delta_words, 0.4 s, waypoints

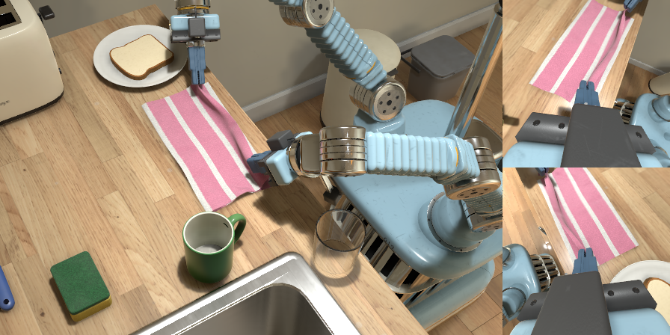R -81 860 928, 8 71 -70, -98 -7 -18, 2. L 37 859 710, -55 70 46, 68 4 73, 2. Camera 1813, 2 77 63, 100 -3 0

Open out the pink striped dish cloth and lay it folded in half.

R right 9 down 19 away 6 tipaway 4 ccw 3 tipright 3 close 1 L right 9 down 19 away 6 cw 2 tipright 4 close 2
